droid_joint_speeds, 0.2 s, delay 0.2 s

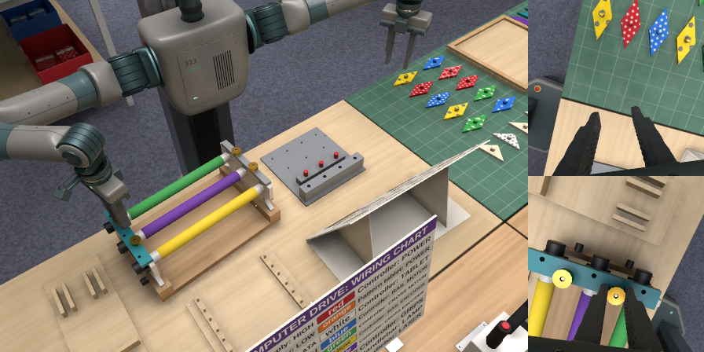R joints 125 69 -107 114 -72 100 116, 484 -414 1023, 0 0 -100, -94 -33 0, 23. L joints 121 83 -89 117 109 -116 -21, 397 498 1060, 0 0 -100, 87 50 0, 45. Torso joints 602. Base. Camera 1224 -379 1902, -58 28 -76, 49 87 -6

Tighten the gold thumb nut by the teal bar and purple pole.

[0.00, -0.01, 0.00, 0.00, -0.02, 0.01, 0.00, 0.70, 0.00, 0.00, 0.00, 0.00, 0.00, 0.00, 0.00, 0.65, 0.000, 0.000, 0.000, 0.00]
